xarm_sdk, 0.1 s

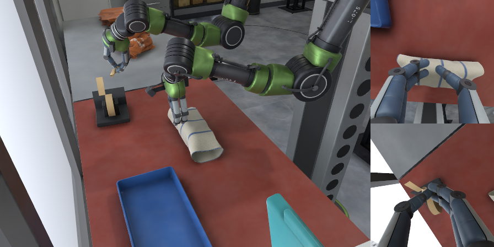R 628 -280 182, 3 -34 -94, -85 49 -20, 0, tips 0 -6 146, 12 1 147, -12 3 148. L 514 21 113, -3 0 -100, -1 -100 0, 12, tips 0 15 146, 12 -14 147, -12 -14 147. Base. Camera 752 764 635, -27 -77 -57, -93 36 -4
right.set_servo_cartesian([628.2, -280.2, 181.6, -167.7, -16.1, -123.5])
right.set_gripper_position(0)
right.move_thumb(0.0, -6.2, 146.1)
right.move_index(11.5, 0.8, 147.0)
right.move_middle(-11.5, 3.3, 147.9)
left.set_servo_cartesian([513.7, 20.5, 112.8, -179.7, 1.8, -0.6])
left.set_gripper_position(79)
left.move_thumb(0.0, 15.0, 145.7)
left.move_index(11.5, -14.0, 146.7)
left.move_middle(-11.5, -13.7, 146.6)
base.move(0.0, 0.0, 0.0)

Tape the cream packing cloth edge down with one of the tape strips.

right.set_servo_cartesian([603.6, -265.4, 180.0, -164.0, -8.9, -130.5])
right.set_gripper_position(2)
right.move_thumb(0.0, 1.2, 142.7)
right.move_index(11.5, -4.8, 144.0)
right.move_middle(-11.5, -3.4, 144.2)
left.set_servo_cartesian([511.2, 22.1, 112.0, -179.8, 1.7, -0.6])
left.set_gripper_position(21)
left.move_thumb(0.0, 10.4, 144.7)
left.move_index(11.5, -10.5, 146.2)
left.move_middle(-11.5, -10.2, 146.1)
base.move(-0.1, 0.0, 0.0)
